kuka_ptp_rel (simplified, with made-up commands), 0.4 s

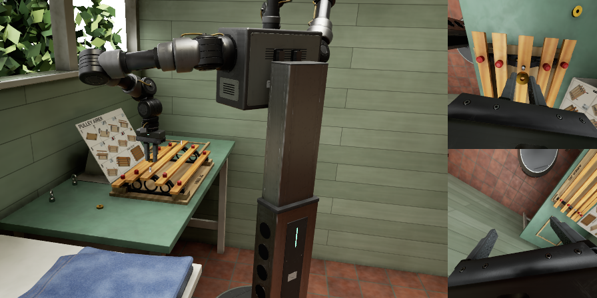R joints -21 146 38 117 -63 45 159, 428 -317 562, 0 0 -100, 0 100 0, 110. L joints 77 60 -113 130 -67 -26 102, 320 360 154, 0 0 -100, 81 59 0, 24. Torso joints 935. Base. Camera -1010 917 642, 79 -54 -30, -56 -83 3

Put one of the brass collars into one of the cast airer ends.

R: PTP_REL {A1 0.04, A2 0.00, A3 0.12, A4 0.20, A5 0.04, A6 -0.04, A7 0.24}
L: PTP_REL {A1 -0.48, A2 0.82, A3 -2.62, A4 -1.39, A5 3.47, A6 -1.31, A7 -3.20}
L: GRIP(0.2)
